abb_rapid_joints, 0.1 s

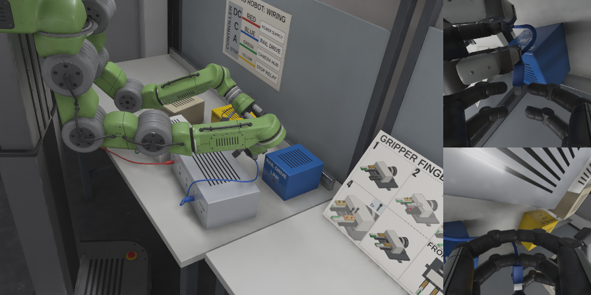R joints 0 4 67 26 89 -121 -81, 561 -14 943, -5 73 -68, -61 52 60, 0, tips 18 -5 131, 18 5 132, -18 8 131, -18 -8 131. L joints -7 -10 44 81 54 -74 -58, 630 3 984, 66 -58 -48, 19 74 -64, 25, tips 18 20 131, 18 -21 131, -18 -19 131, -18 19 131. Torso joints 710. Base. Camera 301 -1134 1726, 13 81 -57, 99 -11 7
T_ROB_R: MoveAbsJ [0.0,4.3,67.3,26.1,89.1,-121.0,-80.8], vmax, fine, tool0;
T_ROB_R: g_MoveTo 0.0;
T_ROB_R: Set_thumb [18.4,-5.2,131.4];
T_ROB_R: Set_index [18.4,5.4,131.5];
T_ROB_R: Set_middle [-18.4,8.1,130.7];
T_ROB_R: Set_ring [-18.4,-8.2,130.8];
T_ROB_L: MoveAbsJ [-7.2,-10.0,43.5,81.3,54.4,-73.8,-57.7], vmax, fine, tool0;
T_ROB_L: g_MoveTo 25.0;
T_ROB_L: Set_thumb [18.1,20.5,131.0];
T_ROB_L: Set_index [18.4,-20.5,130.8];
T_ROB_L: Set_middle [-18.4,-19.4,130.5];
T_ROB_L: Set_ring [-18.4,19.1,130.5];
Set_torso [710.3];
Set_base [0.0,0.0,0.0];

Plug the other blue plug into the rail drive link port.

T_ROB_R: Set_thumb [18.4,5.8,124.4];
T_ROB_R: Set_index [18.4,-10.6,120.5];
T_ROB_R: Set_middle [-18.4,-5.9,121.7];
T_ROB_R: Set_ring [-18.4,5.8,121.8];
T_ROB_L: MoveAbsJ [-7.1,-10.4,43.8,81.7,54.5,-74.1,-57.5], vmax, fine, tool0;
T_ROB_L: g_MoveTo 25.2;
T_ROB_L: Set_thumb [18.1,20.8,130.3];
T_ROB_L: Set_index [18.4,-21.0,130.5];
T_ROB_L: Set_middle [-18.4,-19.5,130.6];
T_ROB_L: Set_ring [-18.4,19.3,130.3];
Set_base [0.0,-0.1,0.0];
